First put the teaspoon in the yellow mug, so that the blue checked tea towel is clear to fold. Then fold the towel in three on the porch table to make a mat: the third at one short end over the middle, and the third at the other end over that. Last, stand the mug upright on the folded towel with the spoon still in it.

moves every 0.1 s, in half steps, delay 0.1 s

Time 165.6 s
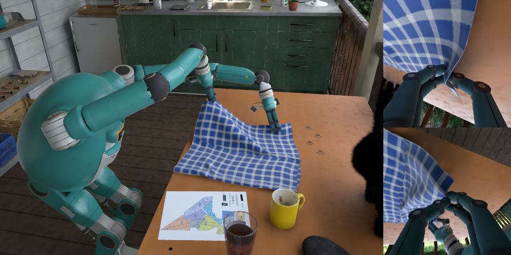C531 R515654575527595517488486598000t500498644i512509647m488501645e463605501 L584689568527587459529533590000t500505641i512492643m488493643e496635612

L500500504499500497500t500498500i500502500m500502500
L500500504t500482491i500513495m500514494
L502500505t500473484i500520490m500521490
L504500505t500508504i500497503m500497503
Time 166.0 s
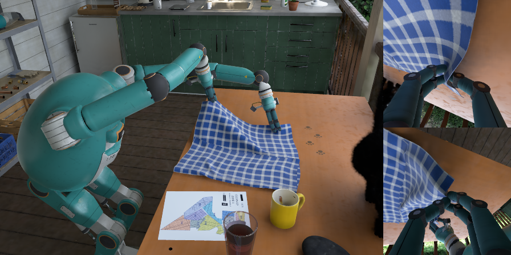C531 R515654575527595517488486598000t500498644i512509647m488501645e463605501 L584689569528587459529533590000t500504641i512492644m488494644e496635613

L503500504t500497499i500503499m500503499
Lt500486493i500512495m500512495
Lt500476485i500520490m500520489
Lm500519490
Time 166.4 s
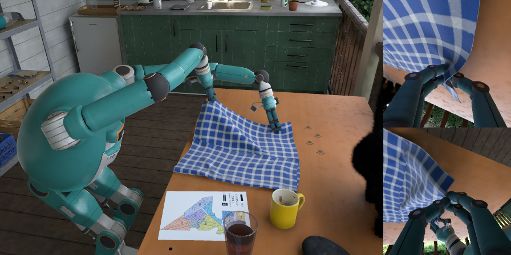C531 R515654575527595517488486598000t500498644i512509647m488501645e463606501 L585689570528586459529533590000t500504642i512494644m488494645e496635613

Lm500519490
hold
hold
hold
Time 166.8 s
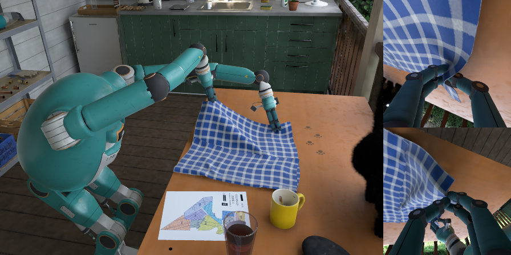C531 R515654575527595517488486598000t500498644i512509647m488501645e463606501 L585689570528586459529533590000t500504642i512494644m488494644e496635613

hold
hold
hold
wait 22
R497500496496502498500 L506490494502500496500
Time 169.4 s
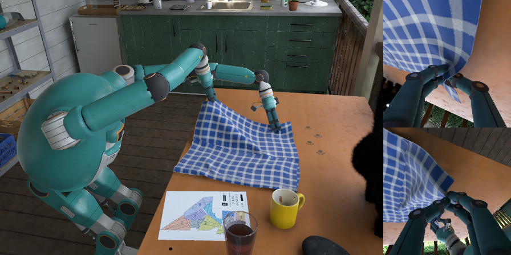C531 R515654575527595517488486598000t500498644i512508647m488501645e463606501 L585689570528586459529533590000t500504642i512494644m488494644e496635613

R495500493492504498500 L509476484506500494500
R491498488489508499500 L512460470509500491500
R488496484488510500500 L513446459510500490500
R486494479493510505500 L512438449510500490500
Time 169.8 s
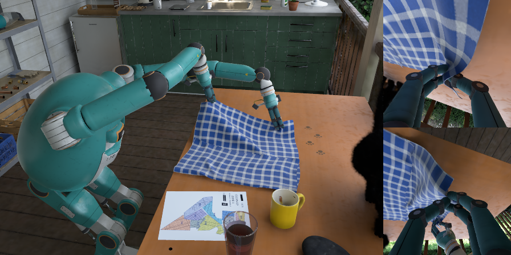C531 R513654573528595510492492599000t500498644i512508647m488501645e462604502 L587683565533587463531527591000t500504642i512494644m488494644e496632611

R484494475498512508500 L508436443510498490500e501456464
R485494473502514508500 L502436437508498490500
R484494471506514510500 L496436436506498494500
R483492468508514511500 L490442435506498497500
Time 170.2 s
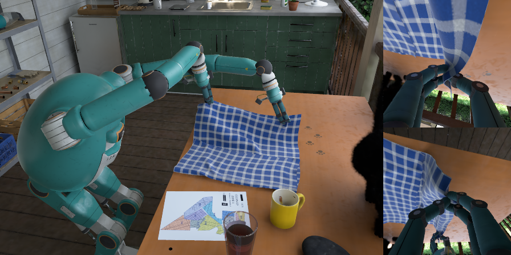C531 R510652567523597507503492600000t500498644i512508647m488501645e463602496 L588667551540586469531519593000t500504642i512494644m488494644e497621601

R484492466508514511500 L486446433506498497500
R483492464508514511500e504492455 L483448431
R483492461509514512500e505492450 L478452431504500497500
R485490460509512512500 L477460430505498496500
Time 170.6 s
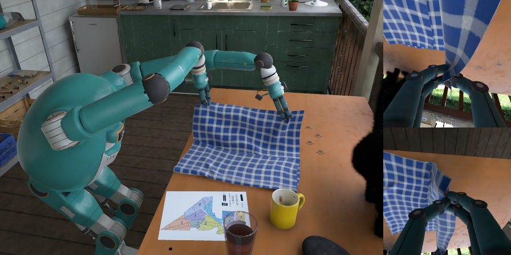C531 R506651559516598511515486598000t500498644i512508647m488501645e464601486 L585655537542587473531515594000t500504642i512494644m488494644e497615591

R486492463508512511500 L479466434503498495500
R489496471505510507500 L484476450502500496500
R493498480503506506500 L490484469502500496500
R496498491 L495492484
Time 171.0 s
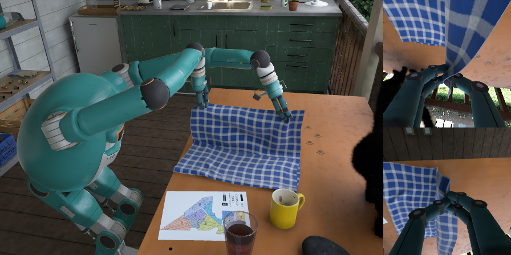C531 R503649552511598515523483596000t500499643i512507647m488501645e464601477 L581650526545586475530511595000t500504642i512494644m488494644e495611584

hold
R499500502500500500500
hold
hold
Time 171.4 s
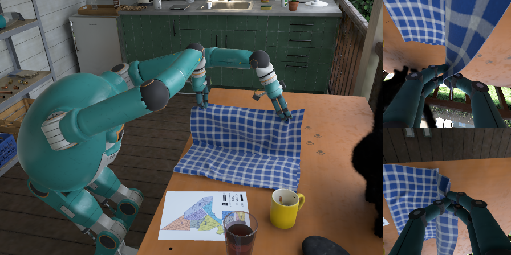C531 R503649552511598515523483596000t500499643i512507647m488501645e464601477 L581649525545586475530511595000t500504642i512494644m488494644e495611583

hold
L500500500
hold
R497502496t500511494i500486494m500492497 L498502495
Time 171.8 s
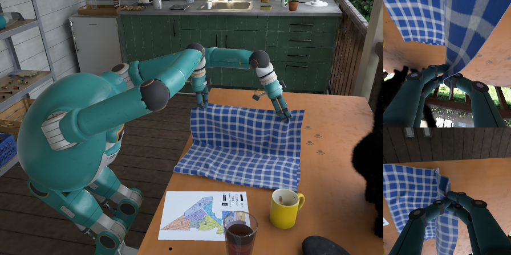C531 R503649552511598515523483596000t500499643i512508647m488501645e464601477 L581649525545586475530511595000t500504642i512494644m488494644e495611584

R495506488502500501500t500510495i500487494m500494497 L496508486
R491514475506502501500 L491514475
R488522459511504501500m500493497 L488522459
R483530447512504502500e495518422 L483530447
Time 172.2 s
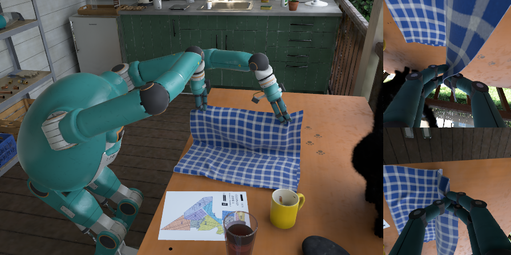C531 R501652547511598519524479595000t500499643i512507647m488501645e464604469 L579652520545586475531511595000t500504642i512494644m488495644e495612581

R481534444514502503500e488520414 L482536442
R479540443514502503500 L480540441
R481544444514504503500 L481542444
R482546445512504502500 L482546445499500497500
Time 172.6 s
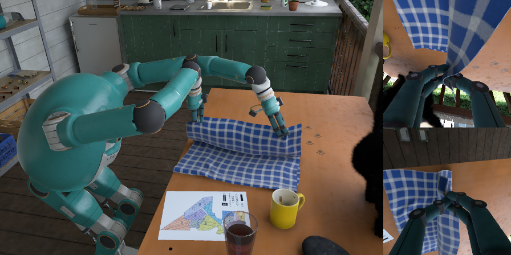C531 R497661535510595529527469591000t500499644i512507647m488501645e461610450 L575661507545586475530511595000t500504642i512495644m488495644e495616573

R481548446512502502500 L481548446
R481550446512502502500 L481550448497500496500
R481550446513502501500 L482550449
R481550446513502501500e460536432 L482550449498500495500
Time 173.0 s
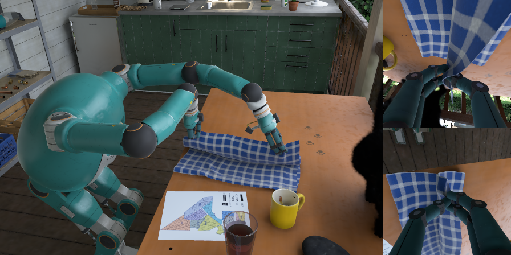C531 R493671523510592538529461587000t500499644i512507647m488501645e455619434 L571671496547584475531511595000t500504642i512495644m488495644e494621566

R483550447512502500500e457530437 L482550449498500495500
R483546452512502500500 L480546453497500494500
R486542458510500499500 L484540459498498492500
R488538464507500499500 L486540467499500493500
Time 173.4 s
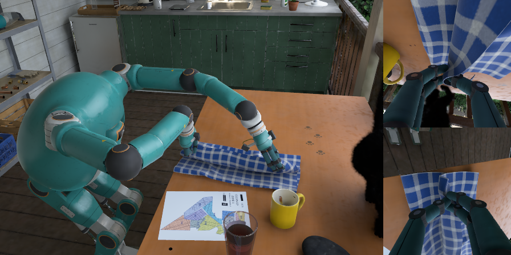C531 R489682513511588546529453583000t500499644i512507647m488501645e446626422 L567682486552582474530511595000t500504642i512495644m488495644e491626560

R491528470505500498500 L490528469498500495500
R492522477 L491522479498500495500
R494516485502500501500 L494516485497500496500
R498510492 L498510492
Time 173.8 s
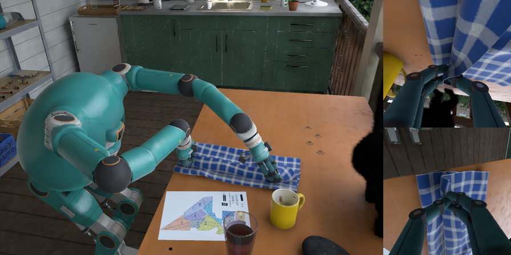C531 R487687508512587549529450582000t500499644i512507647m488501645e441629417 L565686480555579473531511594000t500504642i512495644m488495644e490629556

hold
L499500497
R500500500
hold
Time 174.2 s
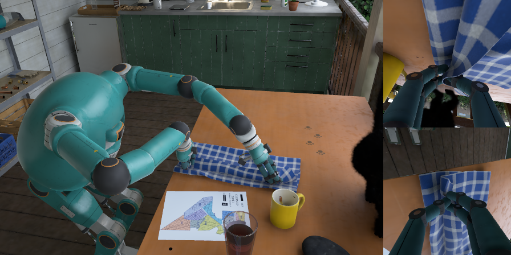C531 R487687507511587549529450582000t500499644i512507647m488501645e441629417 L565687480554579473531511594000t500504642i512495644m488495644e490630555

hold
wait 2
R497498494503500499500 L500500500502500496500
R495496488505500498500 L499498497503498495500
R493496480508500498500 L498496492504496493500
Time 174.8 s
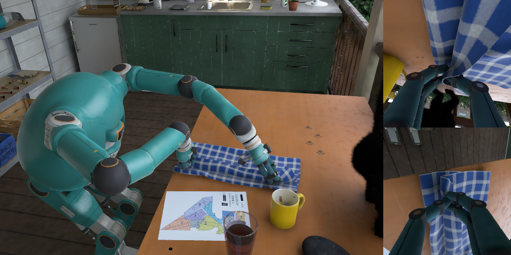C531 R487687507512586549529450581000t500499644i512507647m488501645e440629416 L565687480555579473531510594000t500504642i512495644m488495644e490629556

R491498475511500497500 L497496489505496491500
R490502472513500498500 L497500489505498491500
R491510475513500498500 L497506489505498491500
R493512480511500497500 L498508492504498493500
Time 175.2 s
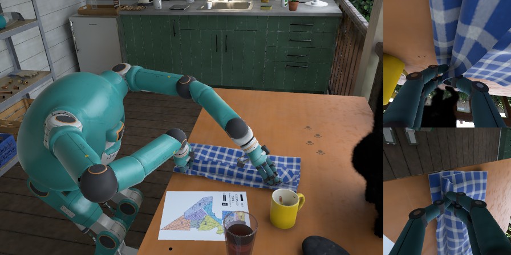C531 R485687501513581556528442577000t500499644i512507647m488501645e431631410 L564686478561576477529505595000t500503642i512495644m488495644e487629552

R496508486508500498500 L497508494503498495500
R498504492 L499504497
hold
hold
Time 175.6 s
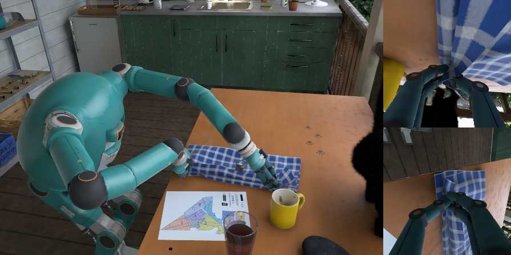C531 R484688499515578560527438574000t500499644i512507647m488501645e428632408 L564687477564574479528502596000t500503642i512495644m488495644e487630550

hold
hold
hold
hold
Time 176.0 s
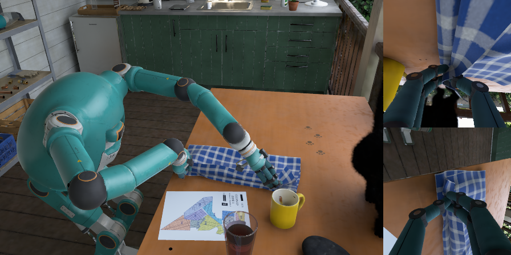C531 R484688499515579560527438574000t500499644i512507647m488501645e428632408 L564687477564574479528502596000t500503642i512495644m488495644e487630550

hold
hold
hold
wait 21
L499502497
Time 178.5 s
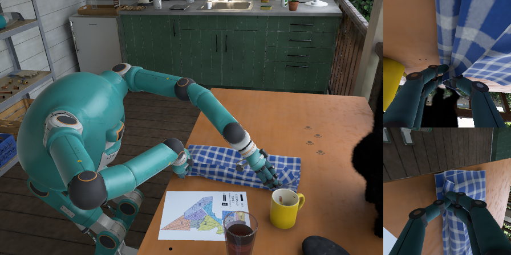C531 R484688499515579560527438574000t500499644i512507647m488501645e428632408 L564687477564574479528502596000t500503642i512495644m488495644e487630550

R500500500498500499500t500506497i500491496m500496498 L498500495499500497500t500481488i500515492m500517491
R500498500497500501500t500496500i500499498m500504500 L498500492t500487493i500510495m500512495
R500496500497500501500t500492502i500501500m500507502 L496498491499500497500t500501500i500499500m500500499
R500496500497500501500t500484502i500509500m500514502 L494498490499500497500t500511503i500492502m500492502
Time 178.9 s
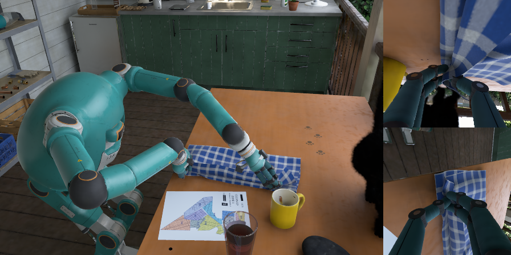C531 R484688499515579559528439575000t500498643i512508647m488502645e428632408 L564687475564574479528502596000t500504642i512494644m488494645e486630550

R498496499497500501500t500489503i500504500m500511503 L497498489499500497500t500512503i500491502m500491502
R500494500495500502500t500487501i500510500m500517501 L495498488497500496500t500515503i500489502m500488502
R500492500490500501500t500497500i500503500m500505500e511480506 L495500488497502496500t500508502i500494501m500493501
R501490503487500502500t500493500i500508500m500507500 L494500485496502495500t500504501i500496501
